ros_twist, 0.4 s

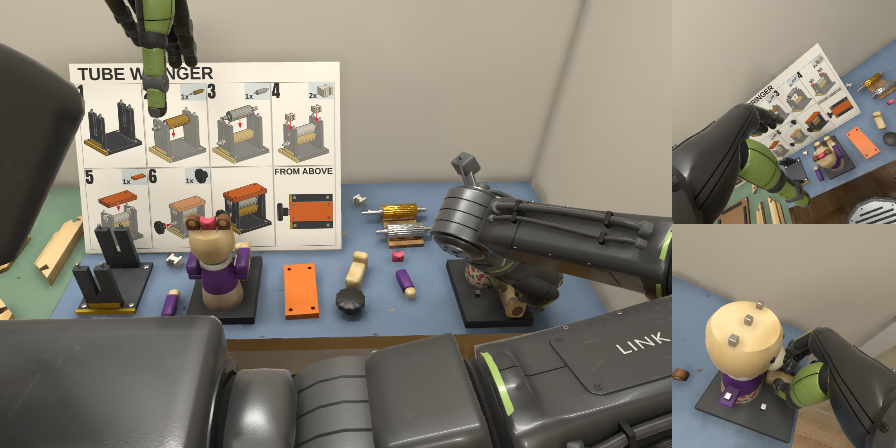R 371 -471 45, 33 -3 -94, -2 -100 2, 10, tips 15 36 123, 24 59 124, 6 63 125, -10 41 62, -21 40 56. L 355 -63 361, 0 0 -100, -100 0 0, 96, tips 15 12 123, 21 -106 124, 4 -106 125, -13 -107 122, -28 -104 102. Camera -109 -205 546, 78 -3 -62, -4 -100 0

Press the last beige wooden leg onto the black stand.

right_twist: {linear: {x: -0.001, y: 0.000, z: 0.000}, angular: {x: 0.00, y: 0.00, z: 0.00}}
right_gripper: {position: 0.030}
right_thumb: {thumb_x: 0.000, thumb_y: -0.022, thumb_z: 0.002}
right_index: {index_x: 0.000, index_y: 0.018, index_z: 0.002}
right_middle: {middle_x: 0.000, middle_y: 0.014, middle_z: 0.000}
right_ring: {ring_x: 0.000, ring_y: 0.000, ring_z: 0.008}
right_little: {little_x: -0.001, little_y: 0.000, little_z: 0.005}
left_twist: {linear: {x: 0.001, y: 0.000, z: 0.000}, angular: {x: 0.00, y: 0.00, z: 0.00}}
left_gripper: {position: 0.096}
left_thumb: {thumb_x: 0.000, thumb_y: 0.000, thumb_z: 0.000}
left_index: {index_x: 0.000, index_y: 0.000, index_z: 0.000}
left_middle: {middle_x: 0.000, middle_y: 0.000, middle_z: 0.000}
left_ring: {ring_x: 0.000, ring_y: 0.000, ring_z: 0.000}
left_little: {little_x: 0.000, little_y: 0.000, little_z: 0.000}
